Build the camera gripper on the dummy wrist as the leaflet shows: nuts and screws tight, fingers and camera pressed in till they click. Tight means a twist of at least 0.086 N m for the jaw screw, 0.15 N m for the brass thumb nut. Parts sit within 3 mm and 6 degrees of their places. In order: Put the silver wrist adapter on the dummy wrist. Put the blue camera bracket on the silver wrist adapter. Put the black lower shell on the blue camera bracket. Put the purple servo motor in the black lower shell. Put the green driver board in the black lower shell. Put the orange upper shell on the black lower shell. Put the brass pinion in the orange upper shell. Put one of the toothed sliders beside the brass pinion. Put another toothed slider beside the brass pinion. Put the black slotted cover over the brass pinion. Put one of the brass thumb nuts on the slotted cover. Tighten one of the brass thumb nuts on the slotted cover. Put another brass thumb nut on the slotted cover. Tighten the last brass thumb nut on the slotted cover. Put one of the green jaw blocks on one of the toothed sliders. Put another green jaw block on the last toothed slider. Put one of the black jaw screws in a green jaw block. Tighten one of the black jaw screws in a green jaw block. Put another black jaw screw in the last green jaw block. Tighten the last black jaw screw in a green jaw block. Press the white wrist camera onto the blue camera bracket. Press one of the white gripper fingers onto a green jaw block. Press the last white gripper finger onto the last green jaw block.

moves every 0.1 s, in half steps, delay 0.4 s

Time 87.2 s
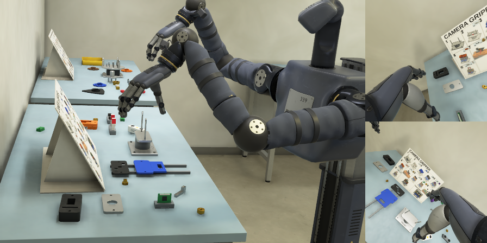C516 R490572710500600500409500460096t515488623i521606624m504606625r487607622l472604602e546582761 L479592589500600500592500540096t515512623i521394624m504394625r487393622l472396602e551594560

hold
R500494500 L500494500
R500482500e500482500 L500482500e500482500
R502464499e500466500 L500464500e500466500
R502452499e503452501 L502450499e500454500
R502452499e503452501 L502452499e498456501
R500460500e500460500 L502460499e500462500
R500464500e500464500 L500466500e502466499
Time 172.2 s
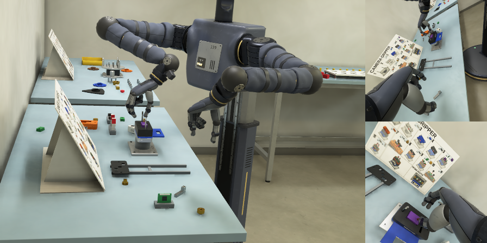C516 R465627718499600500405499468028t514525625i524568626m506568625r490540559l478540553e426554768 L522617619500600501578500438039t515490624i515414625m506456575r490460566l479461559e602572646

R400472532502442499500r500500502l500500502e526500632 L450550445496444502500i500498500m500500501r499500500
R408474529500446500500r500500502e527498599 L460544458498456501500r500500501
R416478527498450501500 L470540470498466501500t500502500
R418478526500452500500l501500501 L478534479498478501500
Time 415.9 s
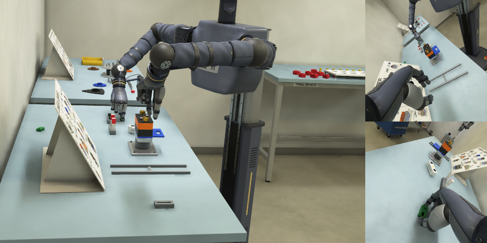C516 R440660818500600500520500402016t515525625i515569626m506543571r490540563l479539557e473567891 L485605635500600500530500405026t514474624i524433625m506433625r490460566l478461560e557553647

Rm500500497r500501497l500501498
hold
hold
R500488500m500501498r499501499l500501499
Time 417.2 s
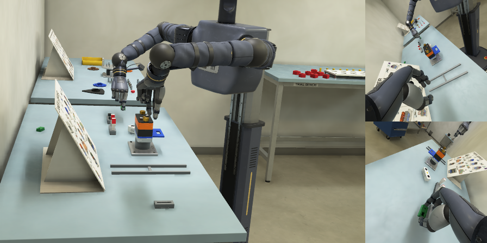C516 R440644818500600500520500402017t515525624i515568626m506545563r490543556l478542551e481566894 L485605635500600500530500405026t514474624i524433625m506433625r490460566l478461560e557553647

R535486378501446497500
R536496376502446499500
R539500377500446500500
R541500378497446499500
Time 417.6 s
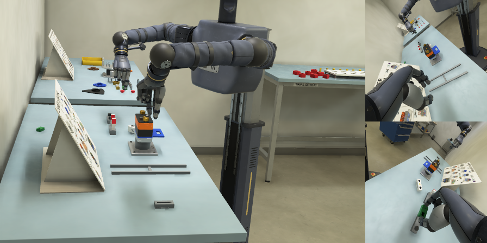C516 R443621811499600500530500405017t515525624i515568626m506545563r490543556l478541551e481566894 L485604636500600500530500405026t514474624i524433625m506433625r490460566l478461560e557553647

R541500378497444499500e377492361
R539500377498444501500e394490345 Le498496501
R539500377500446500500e414490335
R539500377500446500500
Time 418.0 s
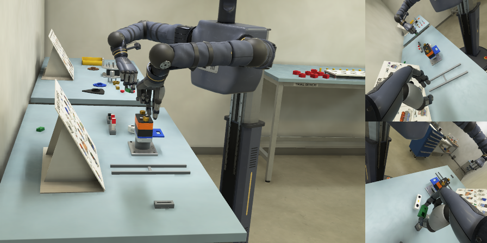C516 R451620786499600501565501424017t515525624i515568626m506545563r490543556l478541551e452564877 L485605635500600500530500405026t514474624i524433625m506433625r490460566l478461560e557553647

R539498379498446501500
R541498378498446501500
R541500378500446500500e500504322
R539500383500446500500e518502329 Le502506499
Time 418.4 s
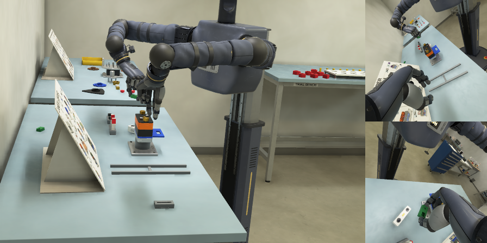C516 R460620760500600501590501457017t515525624i515568626m506545563r490543556l478541551e430563844 L485605635500600500530500405026t514474624i524433625m506433625r490460566l478461560e557553647

R534506401498456501500e530506361
R525512426497468499500e529508400
R512516462498482501500e520510446 Le500500500
R502520490e507512482
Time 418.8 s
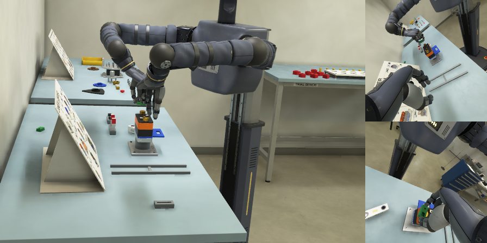C516 R468620733499600501600501496017t515525624i515568626m506545563r490543556l478541551e425564806 L485604635500600500530500405026t514474624i524433625m506433625r490460566l478461560e557553647

R499514503
hold
hold
hold
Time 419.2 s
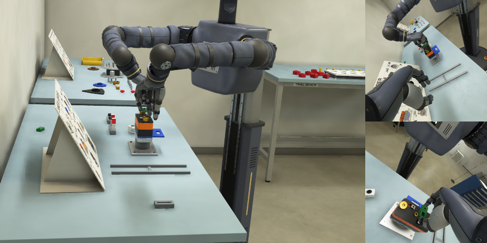C516 R474622717500600500598500521017t515525624i515568626m506545563r490543556l478541551e431566783 L485605635500600500530500405026t514474624i524433625m506433625r490460566l478461560e557554647

hold
hold
hold
hold
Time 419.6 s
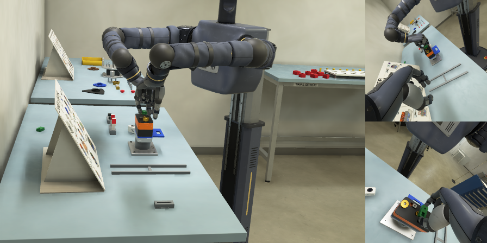C516 R474624717499600500598501521017t515525624i515568626m506545563r490543556l478541551e431567783 L485605635500600500530500405026t514474624i524433625m506433625r490460566l478461560e557554647

hold
hold
R500500511505500507500
R501500522511500515500
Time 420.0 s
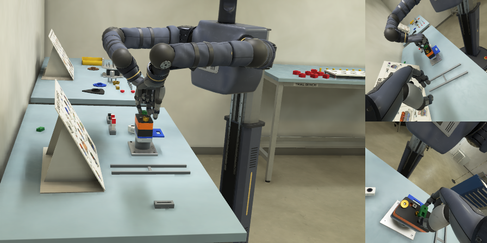C516 R474624717499600500598501521017t515525624i515568626m506545563r490543556l478541551e431567783 L485605635500600500530500405026t514474624i524433625m506433625r490460566l478461560e557554647

R502500525514502518500
R503502523514502518500
R502508514511502515500
R502510506507500512500
R501510502505500507500
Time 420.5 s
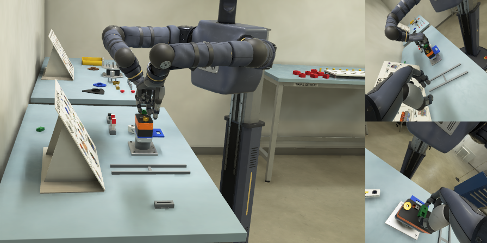C516 R473624720492600505597507521017t515525624i515568626m506545563r490543556l478541551e431565783 L485605635500600500530500405026t514474624i524433625m506433625r490460566l478461560e557554647

R501508502
R499504503
R497500503
R493500505
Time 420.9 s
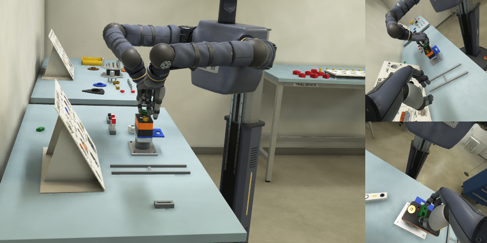C516 R474626723482598512597515521017t515525624i515568626m506545563r490543556l478541551e432562781 L485605635500600500530500405026t514474624i524433625m506433625r490460566l478461560e557554647

R493502505
R493502505496500495500e494500516
R491502504493500488500e490508522
R491502504490498482500e489516526
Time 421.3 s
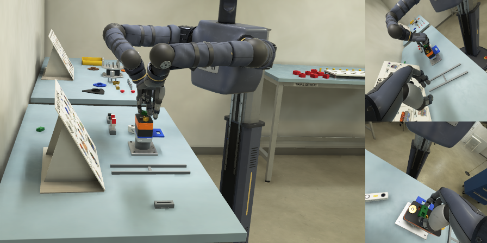C516 R473626724482598512597515521017t515525624i515568626m506545563r490543556l478541551e432562781 L485605635500600500530500405026t514474624i524433625m506433625r490460566l478461560e557554647

R493504505488498481500
R496506506488500483500
R498504505492500486500
R501502502496500491500
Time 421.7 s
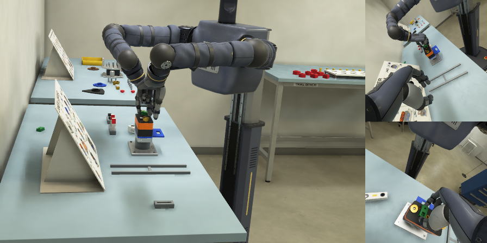C516 R472626724488599509597510521017t515525624i515569626m506545563r490543556l478541551e431563783 L485604635500600500530500405026t514474624i524433625m506433625r490460566l478461560e557554647

hold
hold
hold
hold
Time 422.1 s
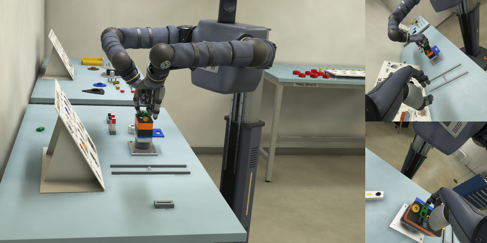C516 R472627725499600502598500521017t515525624i515569626m506545563r490543556l478541551e429568789 L485605635500600500530500405026t514474624i524433625m506433625r490460566l478461560e557554646

R501502497
R503504497
hold
hold
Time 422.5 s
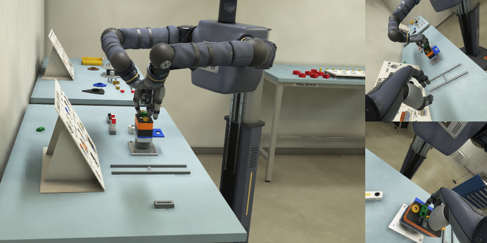C516 R472627725500600502598500521017t515525624i515569626m506545563r490543556l478541551e429568789 L485605635500600500530500405026t514474624i524433625m506433625r490460566l478461560e557554646

R500500500
hold
hold
Rt500509498i501490498
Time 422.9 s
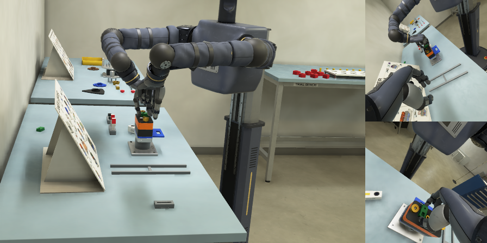C516 R473628724500600502598500521017t515525624i515568626m506545563r490543556l478541551e429568789 L485605635500600500530500405026t514474624i524433625m506433625r490460566l478461560e557554646

Rt500503499i500497499
Rt500499500i500501500
Rt500498500i500502500
Rt500497500i500503500
Rt500496500i500504500
Ri500504500m500500501
Rt500499500m500499505r500499502l500499501
Ri500501500m500499506r500498506l501498505
Rm500500506r500498504l500499504
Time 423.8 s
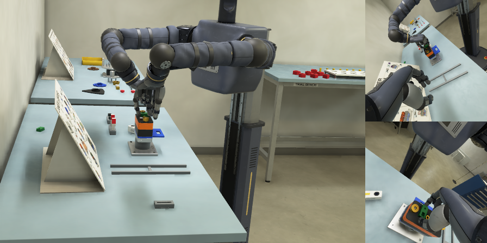C516 R472628724500600502598500521021t515522624i515571626m506545563r490543556l478541551e429568789 L485605635500600500530500405026t514474624i524433625m506433625r490460566l478461560e557554646

Ri500499500m500500506r500498507l501499506
Rm500499505
Rm500500502r500499505l501499504
R500498500t500497500i500503499m500500502l500500502
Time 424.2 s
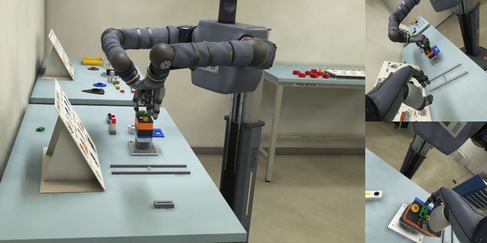C516 R472628724500600502598500521025t515520624i515575626m506544567r490542558l478540552e429569789 L485605635500600500530500405026t514474624i524433625m506433625r490460566l478461560e557554646

R500486500
R496472502t500497500i500503500
R481462506500508500500
R460462513500522500500
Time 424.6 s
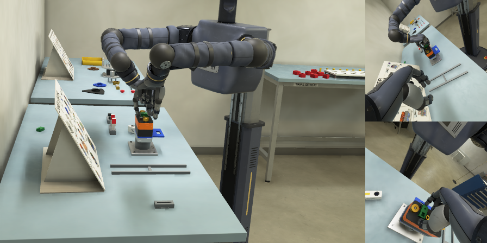C516 R472628724500600502598500521024t515520624i515574626m506544573r490540565l479539558e429568789 L485605635500600500530500405026t514474624i524433625m506433625r490460566l478461560e557554646

R426476525500540500500e482482571
R395492534500556500500e481488593
R377500538498564501500e487496601
R378502539500566500500e494500594
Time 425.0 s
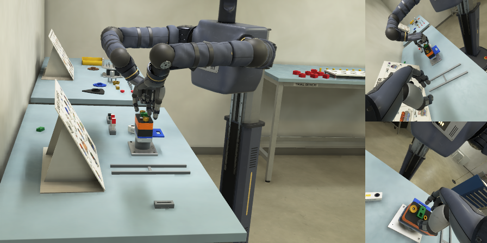C516 R471623724500600502598500519029t515517624i515578625m506544574r490540566l478539559e428566790 L485605635500600500530500405026t514474624i524433625m506433625r490460566l478461560e557554646

R379500539501566502500e499496585
R379500537501566502500e504496575
R379500537501566502500e506498565
R379500537501564502500e507500556
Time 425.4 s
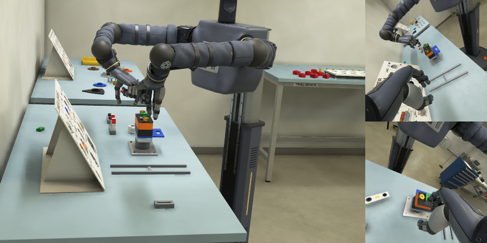C516 R451620730501600501598500481029t515517624i515578626m506544574r490540566l478539559e425564808 L485605635500600500530500405026t514474624i524433625m506433625r490460566l478461560e557554646

R377500538499564503500e509500546
R379500537498566501500e508496538
R379500539498566501500e506496528
R379498537501566502500
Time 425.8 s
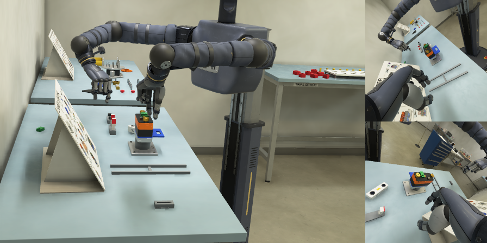C516 R424620738501600502578500437029t515517624i515578626m506544574r490540566l478539559e425564824 L485605635500600500530500405026t514474624i524433625m506433625r490460566l478461560e557554647

R379502537501564502500
R380504536501564502500
R387520535501562502500
R400542530499554503500e497510482
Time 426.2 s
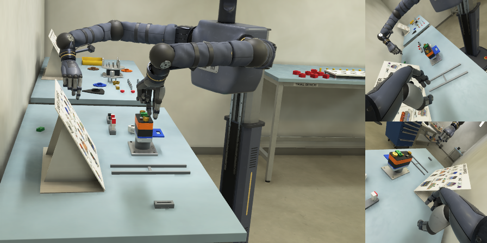C516 R398620745502600500539500408029t515517624i515578626m506544574r490540566l478539559e426563832 L485604635500600500530500405026t514474624i524433625m506433625r490460566l478461560e557554647

R438580518499534503500
R474610505501514502500
R496614500
R503596497501500502500
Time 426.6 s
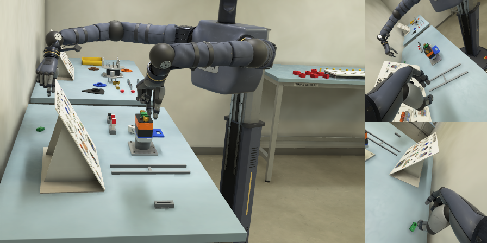C516 R372622753502600500492500400029t515517624i515578626m506544574r490540566l478539559e426564832 L485604635500600500530500405026t514474624i524433625m506433625r490460566l478461560e557554647

R504568498
R504542498
R502520499
hold
